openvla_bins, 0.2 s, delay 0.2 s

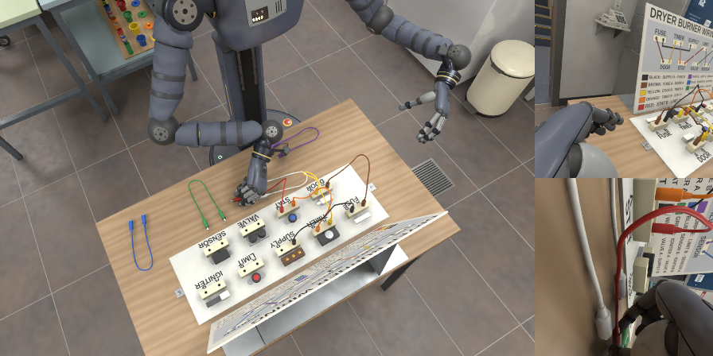R -85 60 1234, -72 55 41, 35 81 -47, 8, tips 14 31 124, 15 65 126, 7 44 71, -10 41 63, -21 39 57. L 422 -165 1183, -74 52 43, -27 -81 53, 96, tips 15 12 123, 21 -106 124, 4 -106 125, -13 -107 122, -28 -104 102. Camera 1131, -4 -46 -89

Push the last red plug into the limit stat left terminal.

128 129 129 128 128 128 24 128 128 128 128 128 128 128 128 129 128 128 128 128 128 128 128 128 128 128 128 128 255 128 128 128 128 128 128 128 128 128 128 128 128 128 128 128
